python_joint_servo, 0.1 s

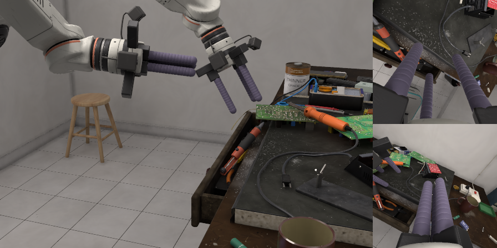R joints 139 -3 46 112 6 72 -124, 674 135 1175, 95 30 -12, 23 -37 90, 10. L joints 138 -10 -26 94 80 -42 1, 755 336 1055, 52 -10 -85, 65 -59 48, 66. Torso joints 755. Camera 928 -655 1347, -30 90 -33, 95 32 0
right.servo_j([2.426, -0.049, 0.800, 1.960, 0.102, 1.255, -2.158])
right.gripper.move(0.010)
left.servo_j([2.417, -0.176, -0.457, 1.636, 1.401, -0.734, 0.022])
left.gripper.move(0.066)
torso.move(0.755)

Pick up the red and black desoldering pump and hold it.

left.servo_j([2.360, -0.278, -0.513, 1.662, 1.237, -0.596, 0.170])
